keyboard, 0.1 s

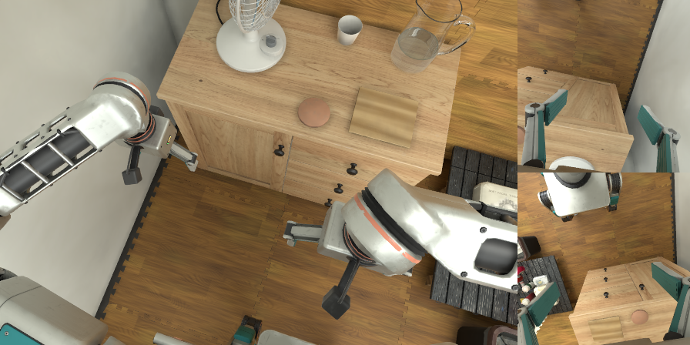R 126 611 71, 0 100 0, -95 0 30, 144. L -209 754 295, 2 100 8, -96 -1 29, 117. Camera 1264, -1 95 32, 100 1 0

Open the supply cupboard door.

L> d16 f16 w7 i1 l1 x8
